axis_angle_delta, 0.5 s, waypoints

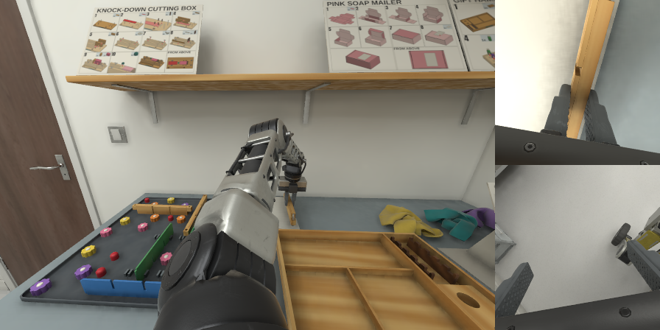R 272 -289 252, -32 -34 -88, -73 68 0, 110. L 352 694 63, 2 9 -100, 97 -26 -1, 17. Base. Head 80 18. Camera 56 92 447, 17 94 -31, 98 -17 0

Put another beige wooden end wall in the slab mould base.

right position: 0.0 0.0 0.0
left position: 0.0 0.0 -0.6; rotation: -0.05 -0.66 0.75 0.9; gripper: 1.1
head: -0.1 0.0
